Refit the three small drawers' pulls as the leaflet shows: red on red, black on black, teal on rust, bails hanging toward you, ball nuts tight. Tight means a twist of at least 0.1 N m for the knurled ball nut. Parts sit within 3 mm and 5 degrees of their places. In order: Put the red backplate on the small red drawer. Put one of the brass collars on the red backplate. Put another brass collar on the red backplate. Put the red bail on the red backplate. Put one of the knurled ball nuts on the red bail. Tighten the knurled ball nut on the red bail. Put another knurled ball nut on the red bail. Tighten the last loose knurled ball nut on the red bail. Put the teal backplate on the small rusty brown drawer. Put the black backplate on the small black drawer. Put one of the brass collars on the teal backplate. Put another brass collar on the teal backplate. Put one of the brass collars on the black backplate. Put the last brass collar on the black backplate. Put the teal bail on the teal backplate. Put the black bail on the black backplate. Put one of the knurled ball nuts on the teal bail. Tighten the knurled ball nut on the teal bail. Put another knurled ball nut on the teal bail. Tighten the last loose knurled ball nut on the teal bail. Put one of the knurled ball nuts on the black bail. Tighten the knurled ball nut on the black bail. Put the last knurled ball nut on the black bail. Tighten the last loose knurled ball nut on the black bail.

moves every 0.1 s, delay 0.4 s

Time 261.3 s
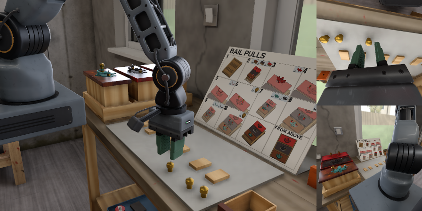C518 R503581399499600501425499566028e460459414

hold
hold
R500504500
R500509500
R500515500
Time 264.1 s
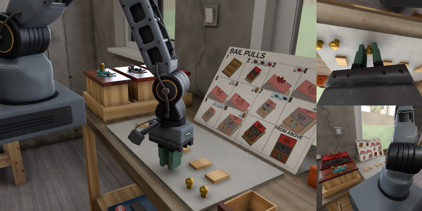C518 R503587399500600500424500565017e464464413

R475471549500459501500
R474471550500458501500
R474470551501457501500
R474469552501457501500
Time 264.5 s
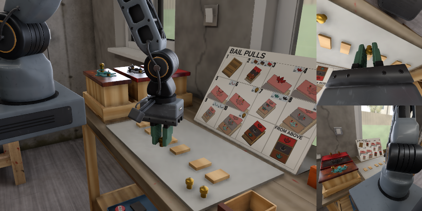C518 R497575411501600500407501535017e456454420

R474469554501456501500
R475471553501457500500
R474472553501457500500
R474472551500457501500
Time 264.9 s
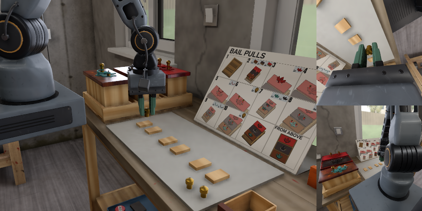C518 R486563432500600500403500475017e443443432

R474473550500457501500
R473475552501457501500
R473479554501457501500
R473485556501457501500
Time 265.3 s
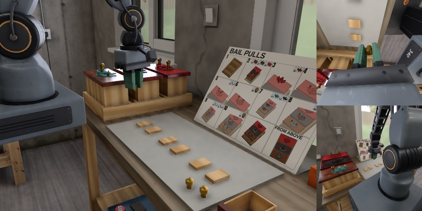C518 R476551454501600500435500424017e425436439

R473491557501457501500
R473497556501457501500
R473500555500457501500
R476503549500461500500
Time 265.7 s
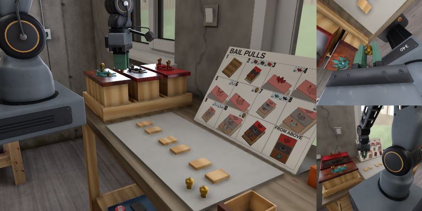C518 R466542473501600499484499401017e414434440

R480505541501466500500
R486507529501475501500
R492508518501484501500
R497507508501492500500
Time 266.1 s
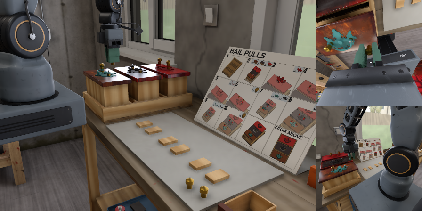C518 R454540499500600499551499414017e415435446

R499506503
R500504501
R500503501
hold
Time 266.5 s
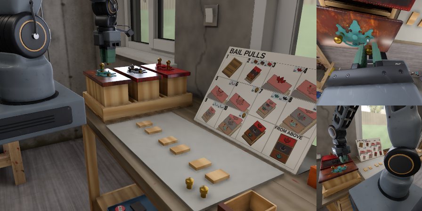C518 R449543509500600500576500435017e417437454

hold
hold
R500503500
R499506500
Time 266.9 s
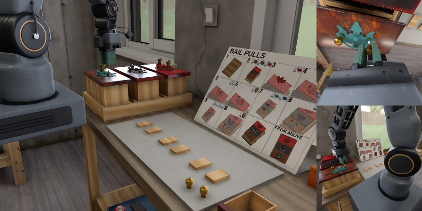C518 R449544510500600500576500435017e418437455

R499507500
R500506500
R501505500
R500505500500502500500
R500505500500511500500
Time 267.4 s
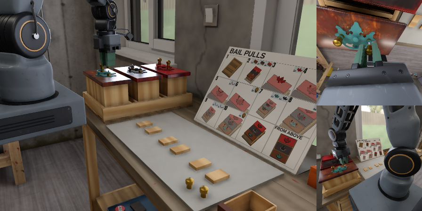C518 R449546510500600500576500435017e418438456

R500505500500524500500
R500504500500541500500
R500502500500553500500
R500502500500560501500
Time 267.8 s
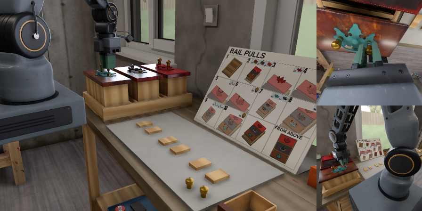C518 R449548510500600500575500433017e419438458

R500502500500561501500
R500502500500560500500
R500502499500561500500
R500502499500562500500
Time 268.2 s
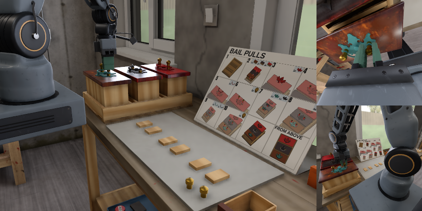C518 R449549510500600500533500405017e419438458

R499502499500561500500
R499502499500561500500
R499502499500561501500
R499502499500562501500
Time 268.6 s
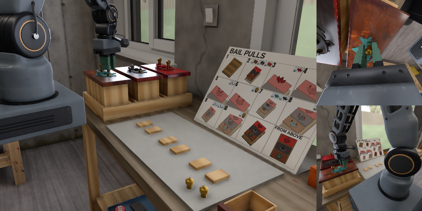C518 R449549510500600500439500421017e419438458

R499502499499562501500
R499502499499561501500
R499502499500560500500
R499502499500561500500
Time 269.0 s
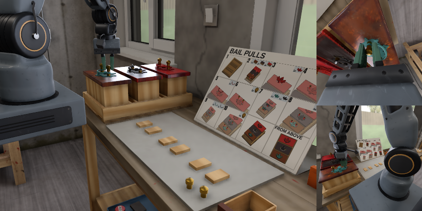C518 R449549510500600501401500485017e419438458

R499502499500561501500
R499502499500561501500
R499502499500561501500
R499502500500561500500
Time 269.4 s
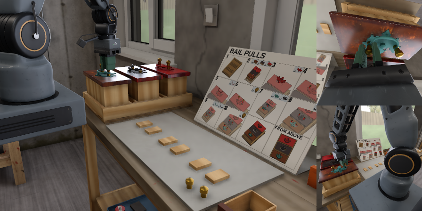C518 R449549510500600500425500566017e419438458

R499502500500562500500
R499502500500561500500
R499502500500561501500
R499502500500561501500
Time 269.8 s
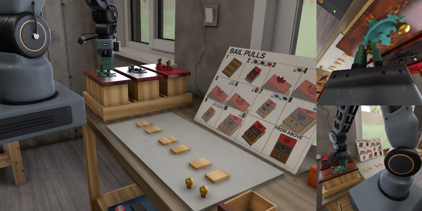C518 R449549510500600500515500599017e419438458

R499502500500561500500
R499500500500561500500
R500498500500557500500
R500498500500537500500
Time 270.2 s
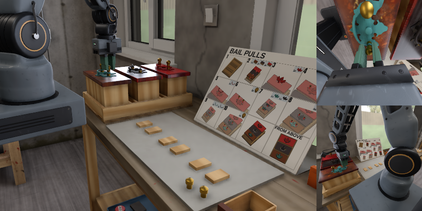C518 R449549510500600500585500552017e419439459

hold
hold
R499498500500500500500
hold
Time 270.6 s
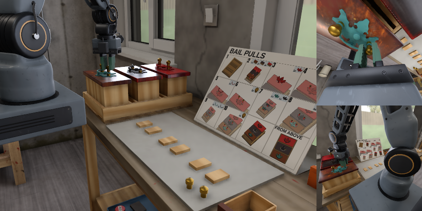C518 R449549510500600500598500480017e419439458

hold
R500500500500500500514
R500501500500496500512
R500500500500476501500
R499500500500455501500
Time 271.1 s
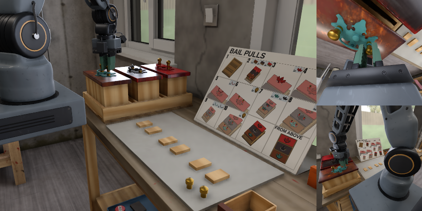C518 R449549510500600500595500467017e419438458

R500500500500444500500
R500500500500442500500
R500500500500442500500
R500500500500441500500
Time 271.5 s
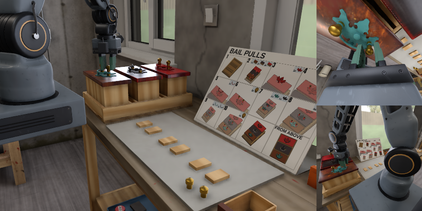C518 R449549510500600500599500489029e419439459

R500500500500441500500
R500500500500442500500
R500500500500442500500
R500500499500441500500
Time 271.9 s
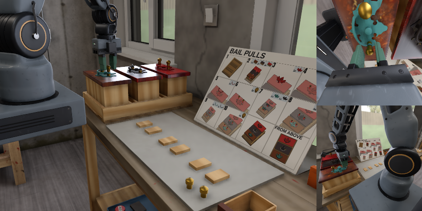C518 R449549510500600500582500558029e419439459

R500500499500441500500
R500500499500441501500
R500500500500442501500
R500500500500442500500
